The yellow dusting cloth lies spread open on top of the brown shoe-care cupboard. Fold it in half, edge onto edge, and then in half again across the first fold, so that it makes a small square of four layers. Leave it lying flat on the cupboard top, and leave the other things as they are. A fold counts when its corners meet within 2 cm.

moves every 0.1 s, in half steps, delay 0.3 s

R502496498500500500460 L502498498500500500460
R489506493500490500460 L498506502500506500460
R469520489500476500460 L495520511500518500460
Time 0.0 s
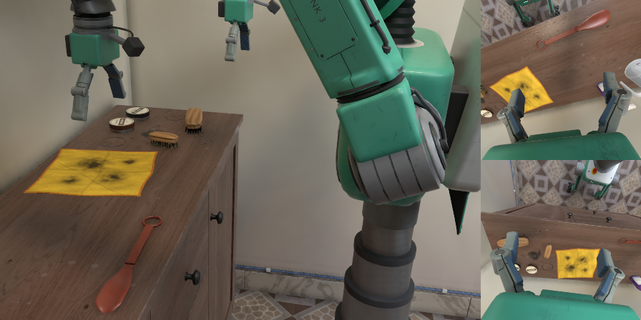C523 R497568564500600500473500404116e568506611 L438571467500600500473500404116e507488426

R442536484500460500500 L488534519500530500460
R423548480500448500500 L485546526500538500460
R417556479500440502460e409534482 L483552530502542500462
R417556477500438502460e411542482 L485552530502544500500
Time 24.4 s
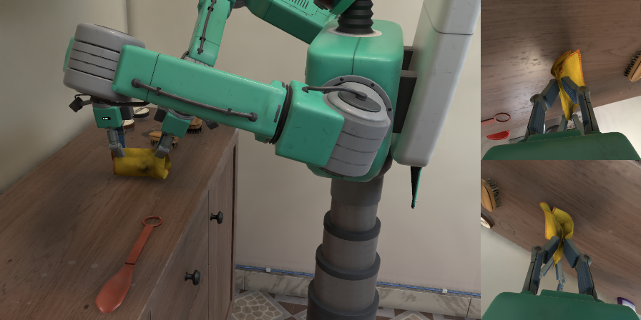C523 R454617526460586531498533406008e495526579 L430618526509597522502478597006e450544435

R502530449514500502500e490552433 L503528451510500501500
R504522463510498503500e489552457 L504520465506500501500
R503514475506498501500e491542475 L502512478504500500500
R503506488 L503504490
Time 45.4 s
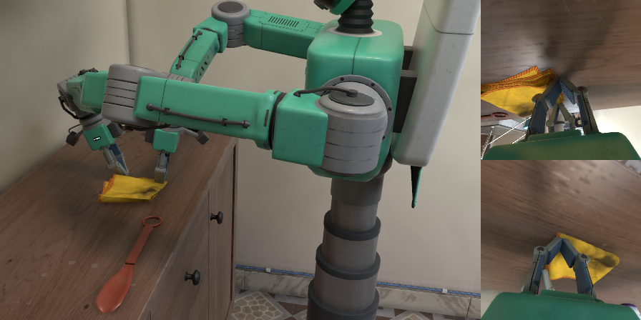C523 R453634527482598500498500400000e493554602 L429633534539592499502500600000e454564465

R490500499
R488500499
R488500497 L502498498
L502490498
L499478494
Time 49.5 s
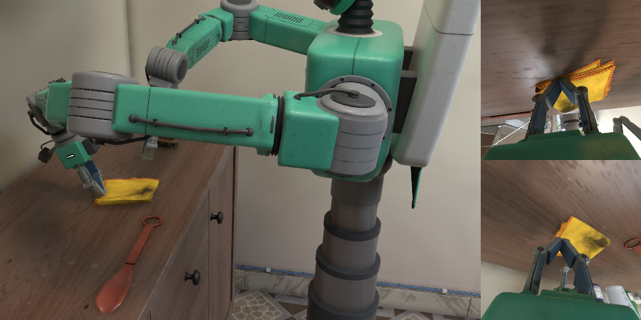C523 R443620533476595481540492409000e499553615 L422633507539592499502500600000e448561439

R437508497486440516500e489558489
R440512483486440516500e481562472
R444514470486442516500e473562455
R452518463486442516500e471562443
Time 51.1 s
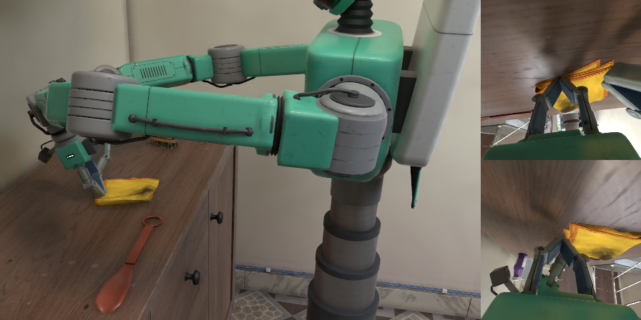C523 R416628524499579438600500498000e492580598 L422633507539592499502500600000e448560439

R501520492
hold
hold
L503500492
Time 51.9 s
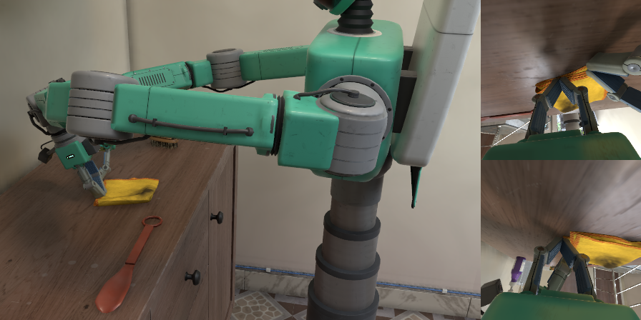C523 R416633520499579438600500498000e491583595 L422633507539592499502500600000e448560439

hold
hold
hold
R504486502
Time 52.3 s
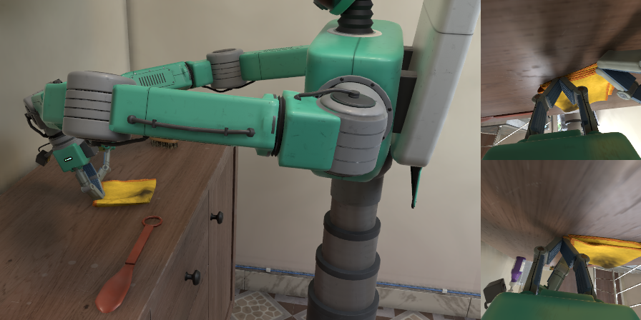C523 R416633520499579438600500498000e491583595 L422633504539592500502499600000e447560436

R510474503
R528472503
R545484503
R540500501e511510527
R524512497
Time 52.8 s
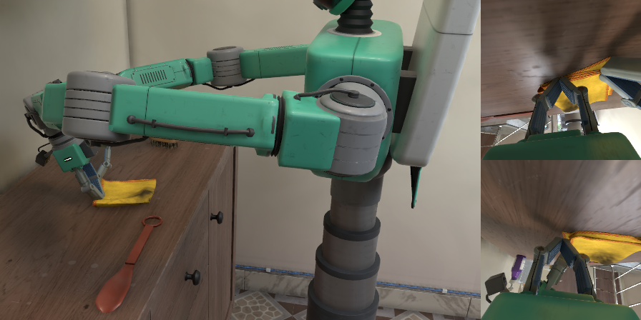C523 R417630520499579438600500498000e491581596 L422633504539592499502499600000e447560436

R511518495
R506516495
hold
hold
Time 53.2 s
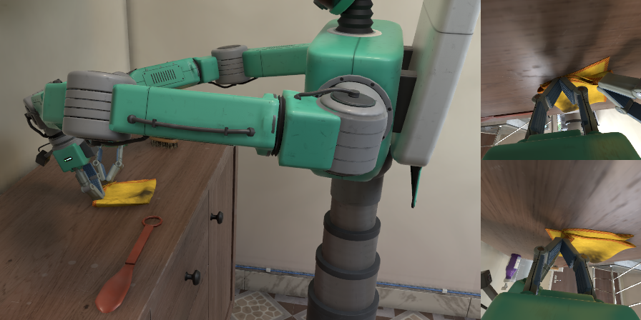C523 R424632520498579438600500498000e494582603 L422633504539592499502500600000e447560436

L504494498499500506500
L506490495499500512500
L508490483500500518500
L511494471500500520500
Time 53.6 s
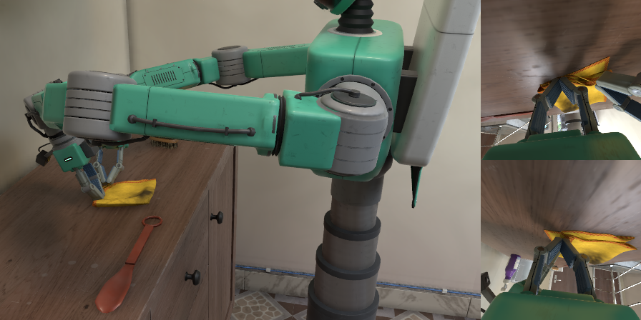C523 R424632520498579438600500498000e494582602 L423633503538593499503500600000e447559435

L514498466500500520500
L512500466502500518500
L509500469502500514500
L507502473499500508500
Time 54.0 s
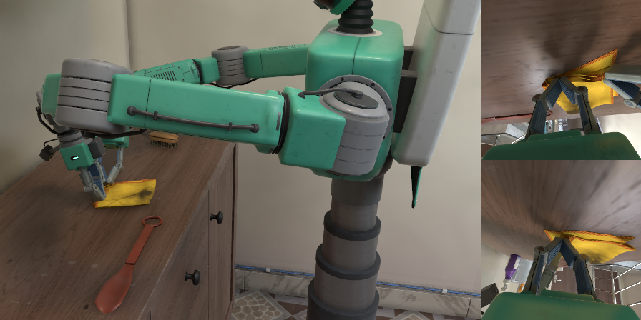C523 R424632520498579438600500498000e494582602 L424632500526597499503500600000e448554429

L504504481
L501504492
L502502496500500500500
hold
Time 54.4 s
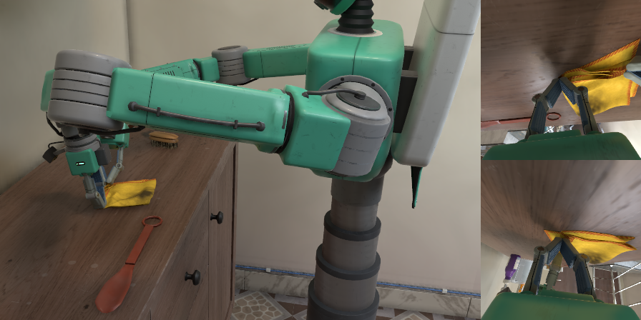C523 R424632520498579438600500498000e494582602 L426633493517598499502500600000e449550421

hold
hold
R502496500
R498484500
R490476503
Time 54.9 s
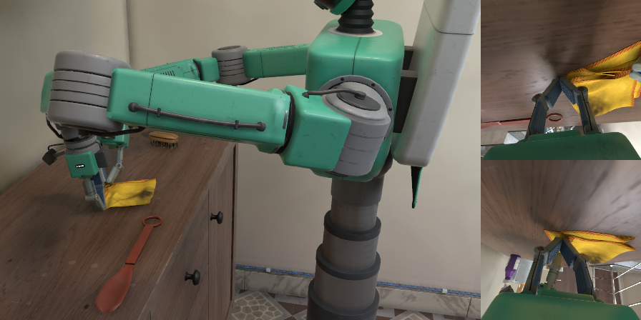C523 R424632520498579438600500498000e494582602 L426633493517598500502500600000e449550420

R486470504
R489468507
R493470511
R497480510
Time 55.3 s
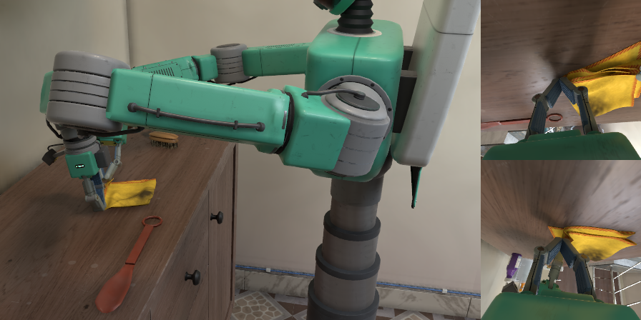C523 R422629520499579438600500498000e493581602 L426633493518598500502500600000e449550420

hold
hold
hold
R526502497e508510513
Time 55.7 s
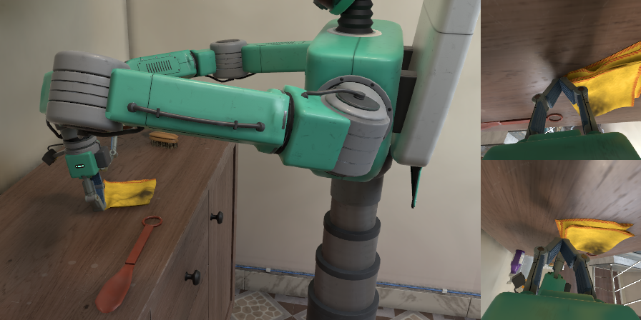C523 R420624522499579438600500498000e493578601 L426633492517598500502500600000e449550420

R548510495e515516528
R551520492e515518526
R541524491e510518515 L502498502
R523526493
R506520497
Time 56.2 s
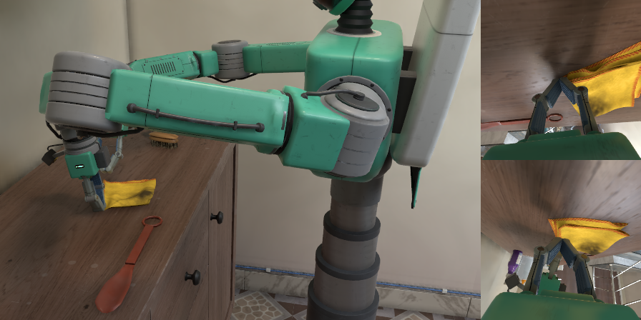C523 R425626521499579439600500498000e494579605 L426633492518598500502500600000e449550420

R488512499
R474506499
R470502499
R472500501
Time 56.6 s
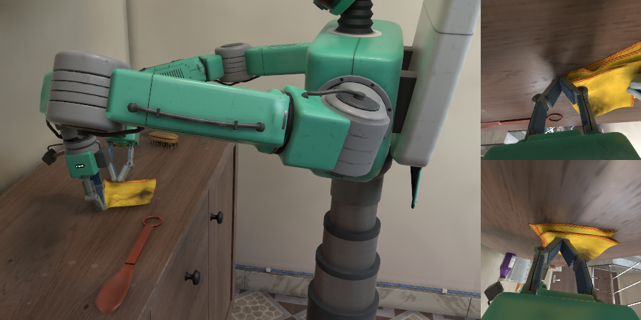C523 R429632520499579438600500498000e496582606 L426633493517598500502500600000e449550420

R480502502
R488504501
hold
L502496500
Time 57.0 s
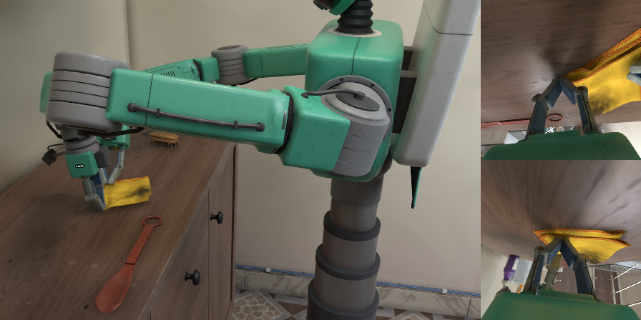C523 R423632520499579438600500498000e493582601 L426633493517598500502500600000e449550420

L502486500
L500472500
L496454502e502490500
L491442507
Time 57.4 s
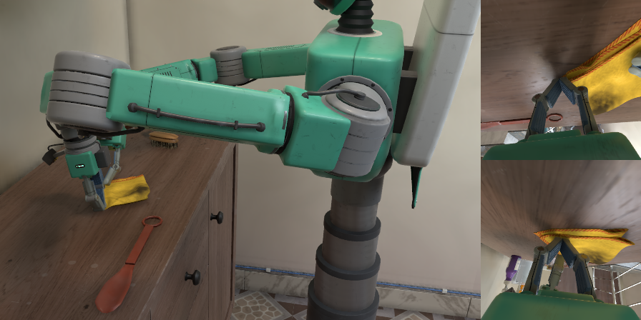C523 R422633520499579438600500498000e493582601 L426633492517598499502500600000e449549420

L487438510
L489442513
L493464511
L498486504
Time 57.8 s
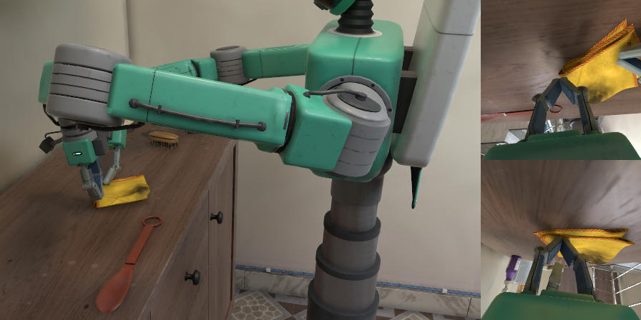C523 R422633520499579438600500498000e493582601 L425625493517599500502500600000e449546419

hold
hold
R504490502
R504476504
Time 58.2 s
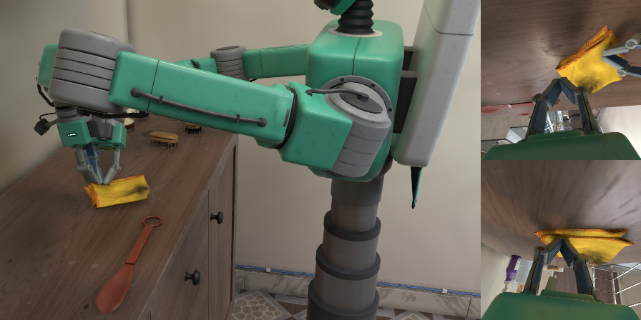C523 R422633520499579438600500498000e493582601 L423618495517598500502500600000e450543421

R507456509e501486508
R510442517e504480516
R514440533e507478525
R517446544
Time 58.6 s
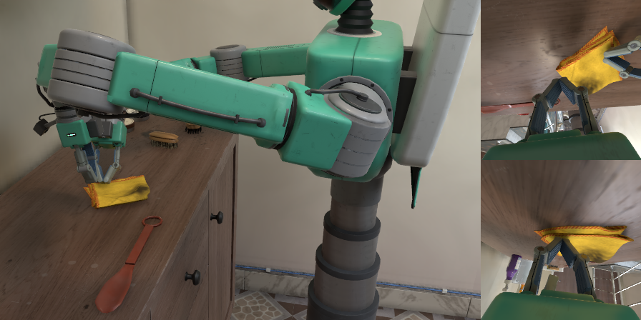C523 R422631520499579438600500498000e493581601 L422618495518598500502500600000e450543421

R516460549
R513472543
R509486525
hold
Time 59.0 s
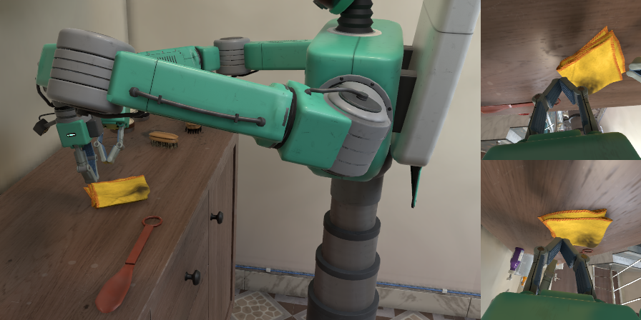C523 R424620526498579439600500498000e495576608 L422618494517598500502500600000e450543421

hold
hold
R487512475
R470530451
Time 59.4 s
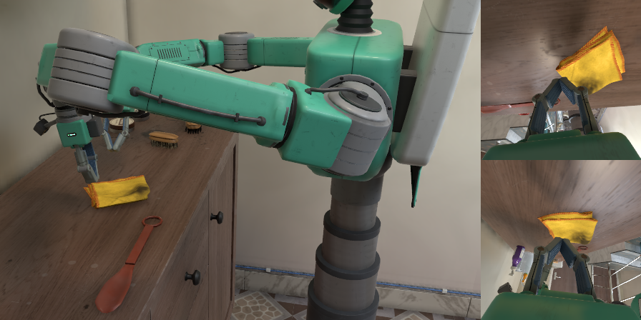C523 R426616532499579438600500498000e498574612 L423618495517598499502500600000e450543421

R465544440e467530421
R468546447 L502498498
R480544464
R490536483
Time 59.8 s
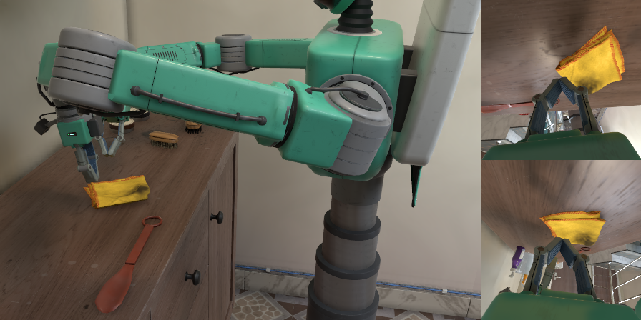C523 R422620527499579438600500498000e495575607 L423618495517598499502500600000e450543421

R498528496
R498520502
R500514502
R500510500
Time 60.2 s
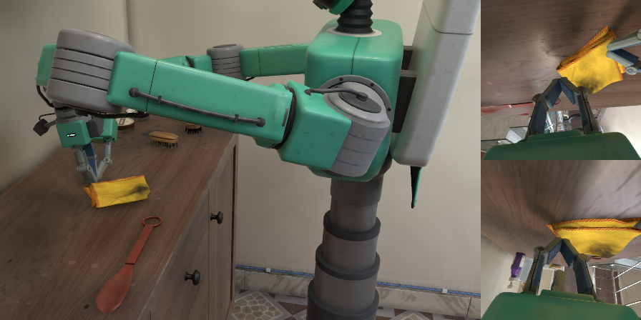C523 R417630519499579438600500498000e491581595 L423618494517598500502500600000e450543421

R502504500
R502504500
R498504498
R494504497
